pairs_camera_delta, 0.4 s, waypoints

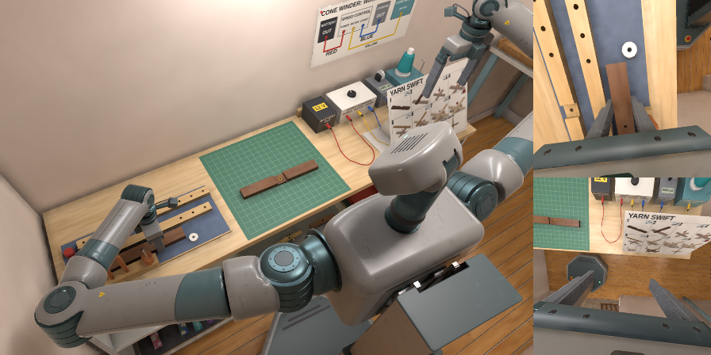R 533 -272 1079, -3 60 80, 90 -32 28, 128. L -353 214 1178, -2 60 80, 50 70 -52, 39. Base. Camera 1101, 3 -60 -80

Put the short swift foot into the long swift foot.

R: position x=+0 y=+0 z=+0 rotation rx=+0.1 ry=+0.0 rz=+0.0 | L: position x=+1 y=-19 z=-23 grip=-10 | base forward=+0 left=+0 turn_left=+0.0
